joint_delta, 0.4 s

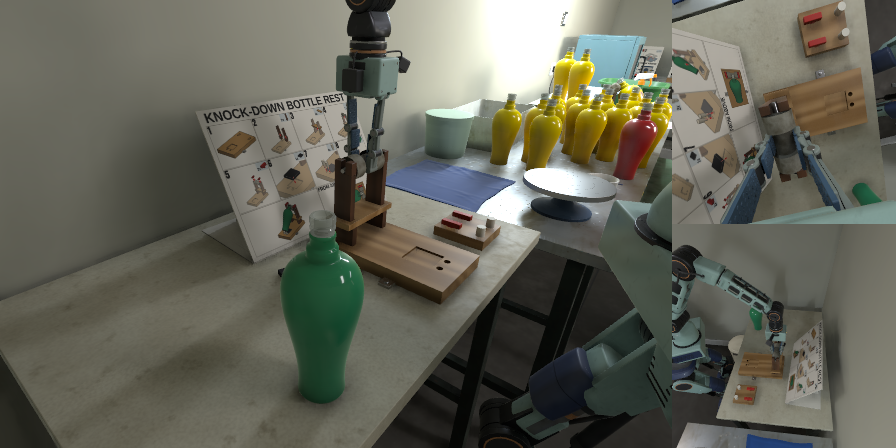R joints 29 30 2 96 -1 54 -92, 485 -237 185, 0 0 -100, -91 42 0, 30. Torso joints 355. Base. Camera 346 504 420, 22 -87 -45, -97 -26 2

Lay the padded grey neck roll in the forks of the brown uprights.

R500501500503500496500528 B500500500
